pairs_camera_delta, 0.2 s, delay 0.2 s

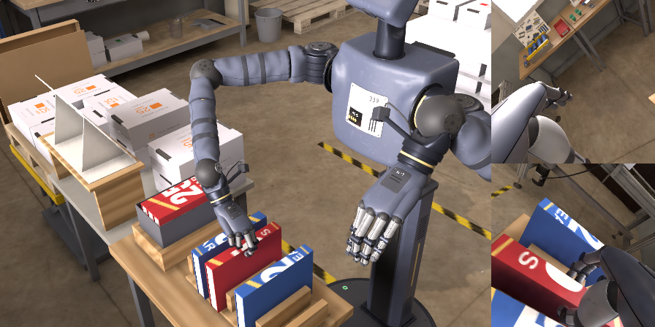R -7 220 1390, 6 82 57, 63 41 -66, 40, tips 15 20 124, 24 74 125, 6 75 125, -10 40 66, -21 40 59. L 224 122 881, 6 82 57, 80 -38 47, 96, tips 15 12 123, 21 -106 124, 4 -106 125, -13 -107 122, -28 -104 102. Camera 1142, -6 -82 -57

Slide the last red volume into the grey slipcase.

R: position x=-1 y=+2 z=+2 rotation rx=-0.1 ry=+0.0 rz=+0.0 grip=-9 thumb thumb_x=+0 thumb_y=+7 thumb_z=+0 index index_x=+0 index_y=-8 index_z=+0 middle middle_x=+0 middle_y=-8 middle_z=+0 ring ring_x=+0 ring_y=+0 ring_z=+0 little little_x=+0 little_y=+0 little_z=+0 | L: position x=+0 y=+0 z=+0
